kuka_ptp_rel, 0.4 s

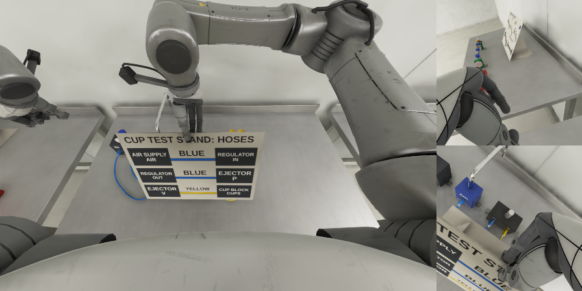R joints 95 27 -65 107 -90 98 -81, 388 81 1178, -47 0 -88, 88 -1 -47, 0, tips 17 41 134, 25 54 136, 7 54 135, -12 53 131. L joints 118 104 -120 122 -115 90 -40, 475 519 1171, 35 3 -94, 10 -100 0, 15, tips 16 -29 122, 18 -72 124, 7 -47 80, -11 -43 71. Torso joints 820. Base. Camera 127 2 1507, 57 -1 -82, -2 -100 0

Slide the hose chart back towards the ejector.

R: PTP_REL {A1 0.23, A2 -2.16, A3 -1.16, A4 -1.33, A5 -1.75, A6 -0.65, A7 1.06}
L: PTP_REL {A1 0.03, A2 -0.03, A3 0.02, A4 0.07, A5 0.01, A6 0.07, A7 0.07}
L: GRIP(14.8)
